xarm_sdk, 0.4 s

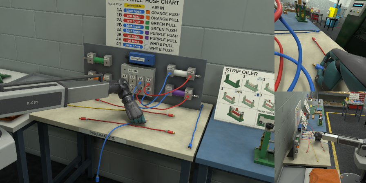R 715 -344 -4, 35 -22 -91, -63 -78 -5, 0, tips 17 36 104, 20 58 101, 7 32 71, -8 29 65, -17 30 57. Base. Camera -456 -975 719, 80 46 -38, 51 -86 4
arm.set_servo_cartesian([715.4, -344.4, -4.2, -176.7, -24.0, -40.2])
arm.set_gripper_position(0)
arm.move_thumb(17.2, 36.3, 103.9)
arm.move_index(19.5, 57.7, 101.0)
arm.move_middle(7.1, 32.3, 70.9)
arm.move_ring(-7.6, 28.9, 65.0)
arm.move_little(-16.9, 30.4, 57.5)
base.move(0.0, 0.0, 0.0)

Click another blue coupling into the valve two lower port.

arm.set_servo_cartesian([715.5, -343.7, -8.8, -176.6, -24.1, -40.2])
arm.move_thumb(21.8, 63.0, 82.7)
arm.move_index(25.0, 35.0, 83.2)
arm.move_middle(7.0, 32.3, 71.4)
arm.move_ring(-8.6, 29.0, 63.2)
arm.move_little(-16.9, 31.4, 57.7)
base.move(0.1, 0.0, 0.0)
